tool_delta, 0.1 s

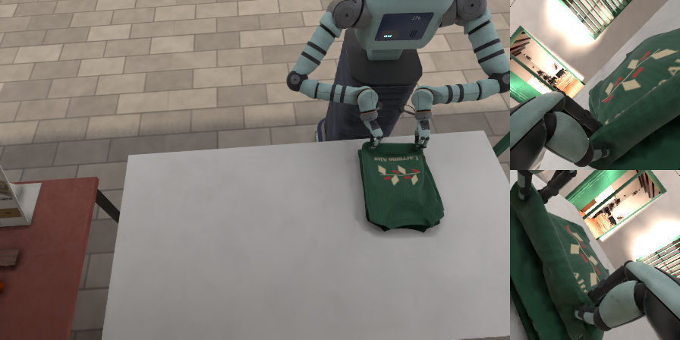R 442 1193 785, -2 95 -31, 33 -29 -90, 0, tips 19 26 105, 18 41 105, 3 36 104. L 620 1192 775, -1 95 -31, -9 31 95, 3, tips 8 -24 104, 17 -38 104, 4 -41 106. Base. Camera 1284, -3 87 50, 100 4 0

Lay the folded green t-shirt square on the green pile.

R502495505493498500500t497526489i497481490m502494496 L499504505506501500497t507473490i498513493m500511494 B500500500
